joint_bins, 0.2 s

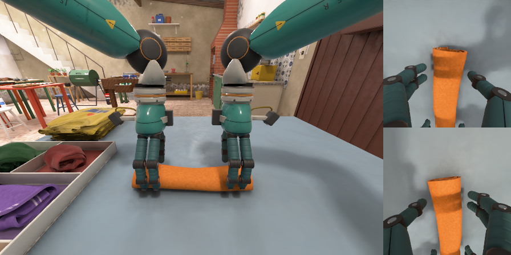R joints 99 41 -100 89 -75 67 63, 447 -87 39, -14 0 -99, -99 1 14, 79, tips 0 -49 145, 12 47 146, -12 47 146. L joints 102 39 -105 88 -71 64 62, 446 80 38, -14 0 -99, 99 -1 -14, 79, tips 0 49 145, 12 -47 147, -12 -47 147. Torso joints 481. Base. Head 0 24. Camera 200 0 250, 91 0 -41, 0 -100 0

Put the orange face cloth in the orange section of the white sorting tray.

128 129 126 134 121 122 135 159 128 129 128 128 128 128 128 128 128 129 128 126 133 122 122 135 157 128 127 128 128 129 128 128 129 128 128 128 128 128 128 128
